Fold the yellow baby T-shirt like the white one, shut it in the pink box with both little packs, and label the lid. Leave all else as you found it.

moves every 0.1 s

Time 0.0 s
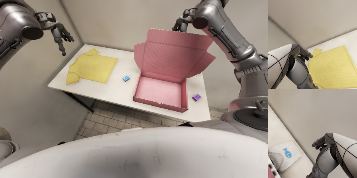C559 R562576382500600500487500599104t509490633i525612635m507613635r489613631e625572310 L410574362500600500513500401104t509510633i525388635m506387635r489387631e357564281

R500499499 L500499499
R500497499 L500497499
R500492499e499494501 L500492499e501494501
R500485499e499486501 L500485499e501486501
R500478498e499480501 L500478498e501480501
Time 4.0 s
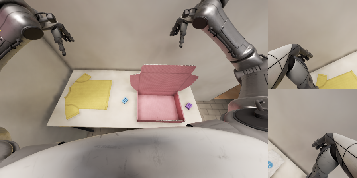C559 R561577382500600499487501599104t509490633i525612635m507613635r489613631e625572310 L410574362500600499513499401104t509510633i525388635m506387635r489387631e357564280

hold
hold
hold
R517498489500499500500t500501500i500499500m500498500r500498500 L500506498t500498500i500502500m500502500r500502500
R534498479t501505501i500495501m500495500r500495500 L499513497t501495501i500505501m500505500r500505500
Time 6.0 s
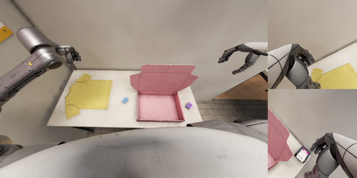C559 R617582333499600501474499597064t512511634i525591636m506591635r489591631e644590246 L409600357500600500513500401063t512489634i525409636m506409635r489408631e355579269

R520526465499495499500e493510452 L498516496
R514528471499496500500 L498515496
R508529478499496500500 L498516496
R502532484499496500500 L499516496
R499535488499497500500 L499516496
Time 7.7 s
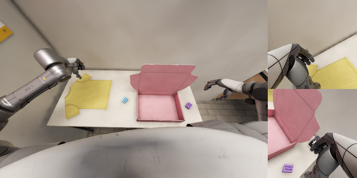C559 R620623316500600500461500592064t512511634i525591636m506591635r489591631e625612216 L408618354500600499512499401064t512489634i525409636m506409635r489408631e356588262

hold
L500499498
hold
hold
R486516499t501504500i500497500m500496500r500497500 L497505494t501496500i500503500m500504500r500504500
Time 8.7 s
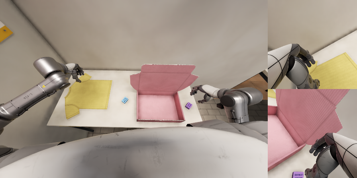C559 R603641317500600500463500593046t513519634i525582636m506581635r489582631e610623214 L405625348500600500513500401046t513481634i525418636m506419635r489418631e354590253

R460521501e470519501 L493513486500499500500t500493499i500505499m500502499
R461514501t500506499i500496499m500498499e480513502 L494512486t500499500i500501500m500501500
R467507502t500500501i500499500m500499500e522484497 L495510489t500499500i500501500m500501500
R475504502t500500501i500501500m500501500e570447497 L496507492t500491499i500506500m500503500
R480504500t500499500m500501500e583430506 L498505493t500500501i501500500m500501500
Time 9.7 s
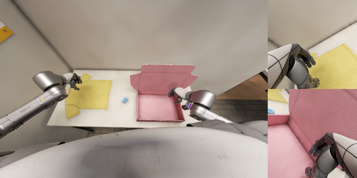C559 R567651319501600500462500593041t514523634i525579635m506579635r489580631e642594237 L399636338500600500515500401040t514477634i525421635m507421635r489420631e353591239

R455503500e512466593 L493510487
R461502501e502470590 L494509488
R464500501499499501500e491477583 L494508488
R461500501499498501500e480487578 L493508487
R457499500499498501500e471504566 L492509486
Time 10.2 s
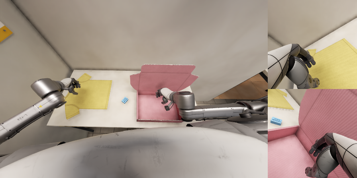C559 R545652319501600501461500592041t514523634i525579635m506579635r489580631e640583280 L395641332500600500515500401040t514478634i525421635m507421635r489420631e352591231

R454499500499497501500e466521548 L491509486500499500500
R452499500499496500500e462532537 L491510486
R451499500500496500500e458534533 L491510485
R451499500500497500500e455532531 L491510485
R452499499500497500500e454528528 L491509486
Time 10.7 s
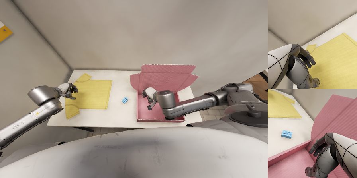C559 R520652319500600500456500590041t514523634i525579635m506579635r489580631e620598300 L391646325500600500516500401040t514478634i525421635m507421635r489420631e352589222

R451499499500496500500e452525526 L491509486500499500500
R452499499500496500500e452522523 L491509485
R452498499500496501500e451518521 L491508485
R452499499500496501500e451515519 L490508485
R452499499501496500500e451512517 L490508485
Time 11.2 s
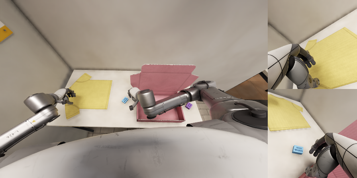C559 R495652319500600500450500587041t514523634i525579635m506579635r489580631e595609312 L386651318500600500517500401040t514478634i525421635m507421635r489420631e352586213

R453499499501497500500e452510514 L490508485500499500500
R453501498500497501500e453508511 L491508485
R453503498500496501500e454507509 L491508485
R454505497500496501500e455506506 L490507485
R454506496500496501500e456504504 L490507485
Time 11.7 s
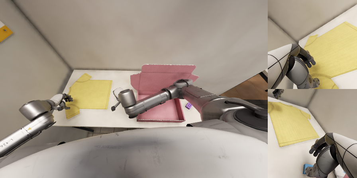C559 R472653319501600500445500583041t514523634i525579635m506579635r489580631e570613318 L381655311500600500518500402040t514478634i525421635m507421635r489420631e353583205

R454507496500496501500e456503501 L490507485500499500500
R454508496501496501500e456502499 L489507485
R454510496501496501500e457502497 L489506485
R454511495501496501500e457501496 L489506485
R456510495500496501500e460500494 L490506485500499501500
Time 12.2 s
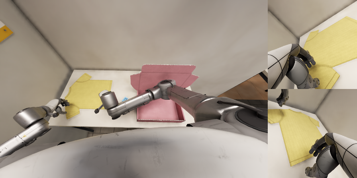C559 R445659317501600500439500579041t514523634i525579635m506579635r489580631e547614318 L374659303500600500519500402040t514478634i525421635m507421635r489420631e354580198

R472506497e474500495 L494504490
R490502499e490500498
hold
R502499500
hold
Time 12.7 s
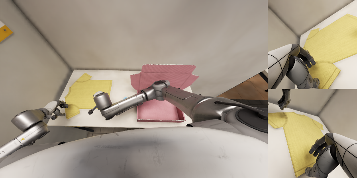C559 R438660316501600500437500578041t514523634i525579635m506579635r489580631e541614316 L372661301500600500519500402040t514478634i525421635m507421635r489420631e355580196

hold
hold
L502499499
L502499499
hold
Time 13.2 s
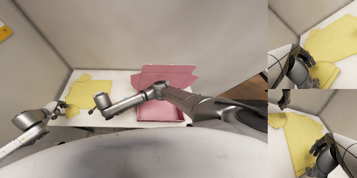C559 R437661316500600500437500578041t514523634i525579635m506579635r489580631e541614316 L373661301500600500519500402040t514478634i525421635m507421635r489420631e355580196

hold
R502505499500504500500i500499500m500499500r500498500 L500504498500501500500t500499500i500501500m500501500r500501500
R502510499500508500500m500500501r500497500 L499510497m500500501r500503500
R502513499501509500500t500507499i500496499m500499500r500497500 L499513497500502500500t500491499i500505499m500502500r500503500
R502513499501509500500t500500501i500499500m500499500r500499500 L499512497500502500500t500500501i500501500m500501500r500501500
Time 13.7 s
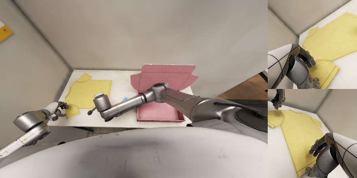C559 R438663316500600500443500582040t514523634i525578635m506579635r489578631e539617313 L372664300500600500518500402039t514477634i525422635m507421636r489422631e356582195

R502513500500510500500t500499500r500499500 L499512497500502500500t500499500i500501500m500502499r500501500
R502513500500510501500t500509498i500495499m500496499 L499512497500502500500t500490498i499506499m500505499
R502513499501509501500t500501500i500499500m500499500 L499512497500502500500t500499500i500500501m500501500
R502513499501509500500t500503500i500499500 L499513497500502500500t500502501i500499501
R501513499500510500500t500509498i499495499m500497499e491505490 L499513497501502500500t499506501i501497501
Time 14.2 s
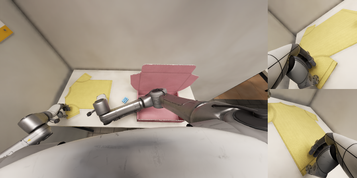C559 R438671317500600501459499591032t515528634i525575635m506577635r489576631e537622307 L371671299500600500514500401031t515472634i524425636m507424635r489423631e357585195

R501512499500509500500t500498500i500501500m500499500 L499511497501502500500
R502507500500506500500t499496501 L500506498500501500500
L501501499
R501499499 L501499499
hold
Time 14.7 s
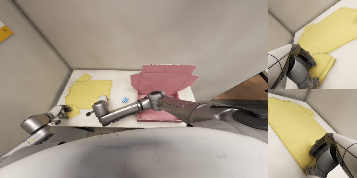C559 R439675317500600500468500595034t514526634i525576635m506576635r489576631e535623304 L370675299500600500512500401034t514474634i525425636m507424635r489423631e358587195

hold
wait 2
R501501500 L501500500
R501502500 L501502500
R501502499 L501502499
R501502499 L501502499
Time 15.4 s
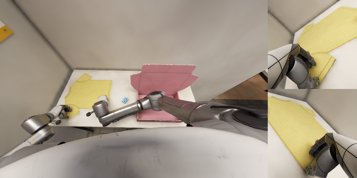C559 R438676317500600500467500595034t514526634i525576635m506576635r489576631e535624304 L370676299500600500512500401034t514474634i525425636m507424635r489423631e358588195

R501503499 L501502499
R501503499 L501502499
R501502499 L501501499
R501502499 L501501499
R501503499 L501502499
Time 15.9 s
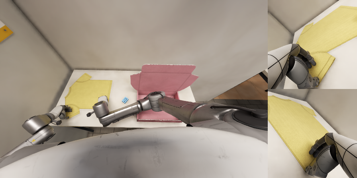C559 R438677317500600500467500595034t514526634i525576635m506575635r489576631e535624303 L370677299500600500512500401034t514474634i525425636m507424635r489423631e359589195

Ri500500501m500501501
hold
Li500499499
Rt500499500
Lm500501500
Li499499500
Lt500499500i499498500m500500501r500501500
Ri501501500m501502501 Lt500494499i500501500m500501500r500504500
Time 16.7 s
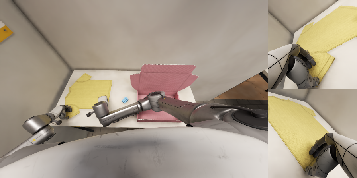C559 R438677317500600501468499595034t514525634i524575636m506575635r489576631e535624303 L370677299500600500512500401035t514474634i524423635m507424635r489424631e358589196

Lt501490498i500504499m500502499
L501501499t501490498i500505500r500503500
Lt500494499m500502500r500502500
Lt499500500i500501500r500502500
Lt499502501r500502500
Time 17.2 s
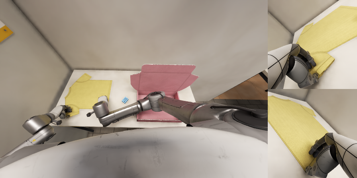C559 R438677317500600501468499595034t514525634i525575635m507575635r489576631e535624303 L370677299500600500512500401023t516466633i524427634m507427635r489429631e359589196

Lt499503501r500502500
Rm500503501 Lt499503501i500499501
Lt499503501
Rt500502500i500498500m500499500r500497500 Lt499501500i500501500m500501500
Rt500507499i499497500r500495500 Lt500499500m500502500r500501500
Rt501516496i499491498m500495499r500494500 L501502499i500501500
R502502499t502524493i499486497m499493498 Lt499500500
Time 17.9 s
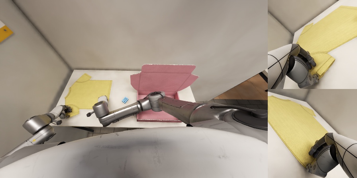C559 R438677317500600501467499595019t516536632i524570634m507572634r489571631e535624303 L370677299500600500512500401023t516467633i524428635m506428635r489431631e359589196

R502502499t501517495i499489497r500497500 Lt499501500
Rt499506499i500495499m500496500r500497500 Li500499501r500501500
R501501499t498495503i500501501r500496500 Lt499502501
R501502499t497492503i500503501m500500501 Lm500499501
Rt498492503i500503502r500496500 Lm500500501
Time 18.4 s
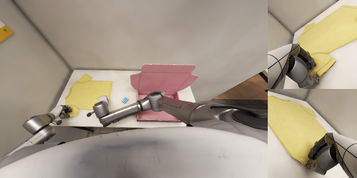C559 R438678317500600501467499595007t517542631i524564633m506567633r489566631e535624303 L370677299500600501512501401024t516468634i524428635m506428635r489432631e359589196

Rt498494502m500501501 Lr500501500
Lt500498500i500501500m500502500
Rt499494501i501504501m500501501r500502500 Lt500494498i500504499m500503499
Rt499493502m500501501r500505500 Lt501489497i500506498m500504499r500501500
Rt499493503i501505502m500501502 Lt502481494i499511497m500506498
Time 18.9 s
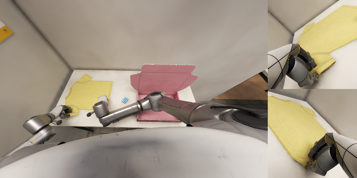C559 R438678317500600500467499595011t517538632i524564634m506567634r489567631e535624303 L370677299500600500512500401012t517460632i524433634m506432634r489433631e359589196

Rt499496502i501502501r499500500 Lt502476491i499514496m500507498
Rt499497501i500503501m500502501r500497500 Lt501481492m500506498r500501500
R502503499t501510497i499495499m500497499r500494500 Lt500485494i499510497m500505499r500503500
R502502499t502520493i499490497m500494498 L501501499t500486494i499511497m500504499
Rt502521492i499489496 Lt500487494r500503500
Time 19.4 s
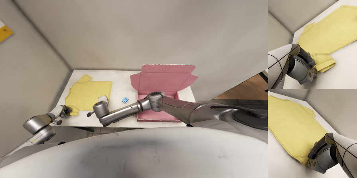C559 R438678317500600500467500595000t518546631i524561634m506563634r489562631e535624303 L370678299500600500512500401000t519452630i525437634m507437633r489436631e359589196

Rt500512495r500498500 L501502499t500489495i499510497m500504499r500503500
Rt501516493i499490496m500495498 L501502498t501485494i498511496m500505499
Rt501519491i498488496m500494498 Lt501483492i498513495m499506498
R501502499t501519491r500499500 Lt501482492r500501500
Rt501520491i498487495m500494498r500499500 Lt501482491i498514495r500501500
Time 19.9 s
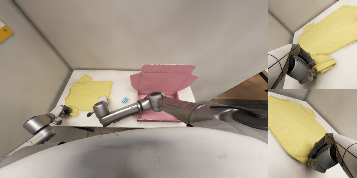C559 R438678317500600500467499595000t518547631i524561634m506561633r489560631e535624303 L370678299500600501512501401000t519452630i524437634m506439633r489439631e359589196

Rt502520491m500494498r500498500 Lt501482491m500506498
R501502500t502520491i499486495 Lt501481491
Rt502520490 Lt501481491i498515495r500501500
Rt502520490i498486495m499494498r500499500 L500502499t501481491
Rt502521490m499494498r500499500 Lt501481491
Rt502520490 Lt502480491m500506498r499501500
Rt502520491i498487495m500493498r500499500 Lt502480491i499515494
Rt502520490 Lt502480490r500501500
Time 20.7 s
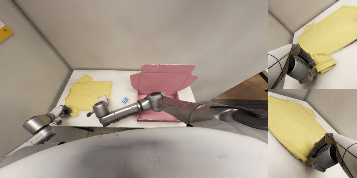C559 R438677317500600501467499595000t519549631i525558634m506560634r489557631e535624303 L370677299500600501512501401000t518452631i525437635m506440634r488441631e359589196

Rt502520490r500499500 Lt502479490i498516494r500501500
R502502499t502521490i497487494m500493497r500499500 Lt502479490m500507497
Rt502521490i497487494 L501502498t502479490
Rt502521490 Lt502479490r500501500
Rt502521490i498486494r500499500 Lt502478490
Rt502521489m500492497 Lt502478490
Rt502521489 Lt502478490i497516494e508511495
Rt502521489 Lt502478490e518523489
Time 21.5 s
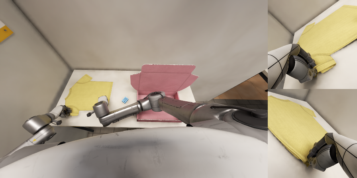C559 R438677317500600500467500595000t519550631i525558634m507560634r489556631e535624303 L370677299501600501512501401000t518452632i524437635m506440635r488443631e360591195

Rt502522489i497486494 Lt502478489i498517493e525531486
Rt502522489 Lt502478489m500508496r500501500e528534487
Rt502522489 Lt502478489e531535489
Rt502522489 L501502499t502478489e534536492
Rt502522489 Lt502478489e529529495
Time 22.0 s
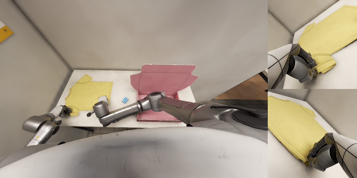C559 R438677317500600500467500595000t519550632i525558634m507560635r489556631e535624303 L370677299501600501512501401000t518452632i527438635m507440635r488444631e374607188

Rt502522489 Lt502478489i496516494
Rt502522489 Lt502478489
Rt502522489i497485494 Lt502478489
Rt502522489 Lt502477489
Rt502522489r500499500 Lt502477489
R501499501499501499500t502522489i498485493m499492496 L501496503499500500500t502477489
R501496502497501499500t502522489 L501488508498500500500t502477488i496517493m499509496
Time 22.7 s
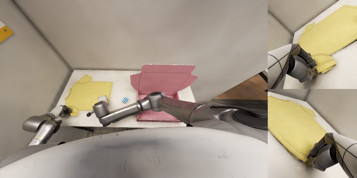C559 R438677317500600500467500595000t519550632i524558635m507559635r489555631e535624303 L370677299500600500512500401000t518452632i526438635m507440635r488444631e377610188

R501492503497502499500t502522489 L500482513497501500500t502477488r500501500
R502490503497502499500t502522489 L501480513497501500500t502477488
R501490502497502499500t502522489 L501480513497501500500t502477488
R501491502497502499500t502521489 L501481513497500500500t502477489
R500492503497502499500t502521489 L501481515497501500500t502477489
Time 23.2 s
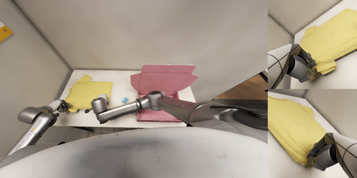C559 R438673318502600494471506596000t519551631i525559635m506559634r489555631e534623304 L370668306501600495511495401000t518452632i526438635m506441634r488445631e370607196

R500492504496502499500t502521489 L501482515497501500500t502477488
R501493503496502499500t502521489 L501482515497501500500t502477488
R501493503497501499500t502521489 L502483515497501500500t502477488
R501493503497501499500t502521489e496493507 L502483516497501500500t502477488
R501493504497502499500t502521489e495490511 L501484517497501500500t502477488
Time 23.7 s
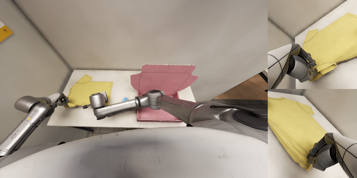C559 R438670320503599487474513596000t519551631i525559635m506559634r489555631e533621306 L371659314501599489510489401000t518451632i526438635m506441635r488445631e364604207

R501494504496502499500t502521489e496490512 L501484518497501500500t502477488
R501494505496501499500t502521489e496490511 L501485518496501499500t502477488
R501494504496501499500t502521489e496492508 L501485518496501499500t502477488
R501494504497502499500t502521489 L502485517497501500500t502477488
R501497502t502521489 L502489511498501500500t502477488
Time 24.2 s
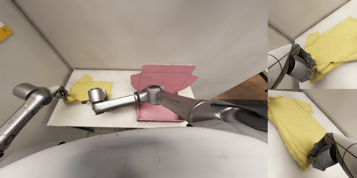C559 R438667322505598481477520595000t519551631i525559635m506559634r489555631e531617310 L371653322501599483508483402000t518451632i526438635m506441634r488445631e359600219

R501498501t502521489 Lt502477488
Rt502521489 L501499500t502477488
R501499499500500500500t502521489 Lt502477488
Rt502521489 Lt502477488
Rt502521489 Lt502477488
Rt502521489 Lt502477488
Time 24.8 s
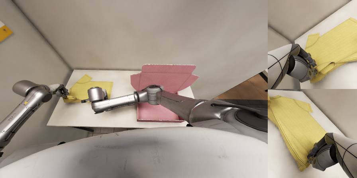C559 R438667323505598480478521595000t519551631i525559635m506559634r489555631e531617310 L371651325501598482507482402000t518451632i526438635m506441634r488445631e358600221

Rt502521489 Lt502477488
Rt502521489 Lt502477488
Rt502521489 Lt502477488
R501498500t502521489 L501500501t502477488
R502495505500501500500t502521489 L501503507499500500500t502477488
R502494509501502500500t502521489 L501505512498501500500t502477488
R502494511501503501500t502521489 L502507515498501500500t502477488
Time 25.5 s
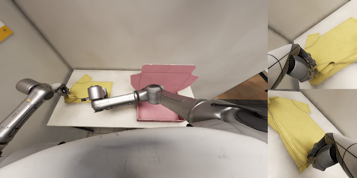C559 R438665325505598481479520596000t519551631i525559635m506559634r489555631e531616311 L371653328501598480506480402000t518451632i526438635m506441634r488445631e358601225

R501495511501503501500t502521489 L502507515498501500500t502477488
R501496510501503500500t502521489 L502507513t502477488
R501497509502503500500t502521489 L501507512498501500500t502477488
R502498509t502521489 L501509512t502477488
R502499509502502501500t502521489 L501508513498500500500t502477488
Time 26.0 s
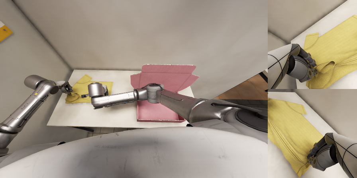C559 R438664330503598482484518597000t519551631i525559635m506559634r489555631e531615312 L371657335501597477505477403000t518451632i526438635m506441634r488445631e360603234

R502500509501503501500t502521489 L502509513498501500500t502477489
R501501509501503500500t502521489 L502509512498501501500t502477489
R501503509501502500500t502521489 L501510512498501501500t502477488
R501504508502502500500t502521489 L501509511498501500500t502477488
R502505508502502500500t502521489 L502510511498501500500t502477488
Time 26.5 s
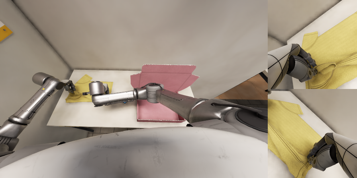C559 R439666336502599484488516598000t519551631i525559635m506559634r489555631e530615312 L371663342501596472503472404000t518451632i526438635m506441635r488445631e362605243

R502506508502502501500t502521489e498497502 L501510511499501500500t502477488
R502508508501502501500t502521489 L501511511499501500500t502477488
R501507507501502500500t502521489 L501510509498501500500t502477488
R501504503t502521489 L502505504499501501500t502477488
Rt502521489 L501500500t502477488
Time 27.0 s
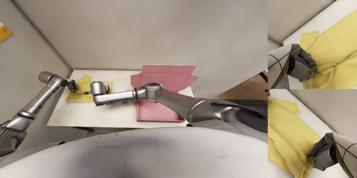C559 R439670339502599486491514599000t519551631i525559635m506559634r489555631e530614312 L371668346501595469502469405000t518451632i526438635m506441634r488445631e365607249

Rt502521489 Lt502477488
R501498499t502521489 Lt502477488
Rt502521489 Lt502477488
Rt502521489 Lt502477488
R501499500t502521489 Lt502477488
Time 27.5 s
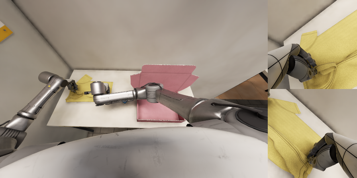C559 R439670339502599486491514599000t519551631i525559635m506559634r489555631e530614312 L371668346500595470502470405000t518451632i526438635m506441634r488445631e365607249

Rt502521489 Lt502477488
Rt502521489 Lt502477488
Rt502521489 Lt502477488
Rt502521489 Lt502477488
Rt502521489 Lt502477488
R502501498499501500500t502521489 L501501500t502477488
R502503496t502521489e499496503 L501503501499500500500t502477488
R501505495498501500500t502521489e499494506 L501505502t502477488
R501504496498502500500t502521489e498494506 L502505503499500500500t502477488
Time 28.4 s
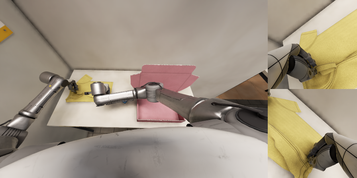C559 R439671338501599484492516598000t519551631i525559635m506559634r489555631e530613313 L371670347500595469502469405000t518451632i526438635m506441634r488445631e366607251

R502504496497502500500t502521489e498498502 L502505503499500500500t502477488
R502504495t502521489e499500499 L501505502498500500500t502477488
R502505495498501500500t502521489 L501505501t502477488
R502505495498502500500t502521489 L501505501499500500500t502477488
R501503497498501500500t502521489 L501503501t502477488
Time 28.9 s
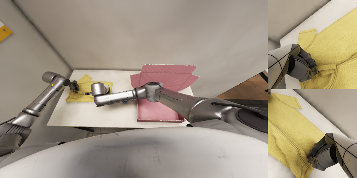C559 R439674336501598480495520598000t519551631i525559635m506559634r489555631e529614313 L371673348501594466502466406000t518451632i526438635m506441634r488445631e367608254

Rt502521489 Lt502477488
Rt502521489 Lt502477488
Rt502521489 Lt502477488
Rt502521489 Lt502477488
Rt502521489 Lt502477488
R501499498t502521489 Lt502477488
R502499498t502521489 L502498500t502477488
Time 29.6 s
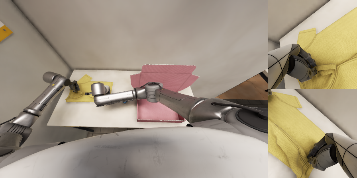C559 R439674336501598479495521598000t519551631i525559635m506559634r489555631e529614312 L371674348501594466502466406000t518451632i526438635m506441634r488445631e367608254

Rt502521489 Lt502477488
Rt502521489 Lt502477488
Rt502521489 Lt502477488
Rt502521489 Lt502477488
R501499500t502520490i497485493m500493497 Lt502479489i496517493
R500499501t500509496i499492497m500497499r500504500 Lt500489495i497511496m500504498r500497500
R500499503t498495501i500499499m500501500r500507500 L500499500t499503500i499503499m501499500r500494500
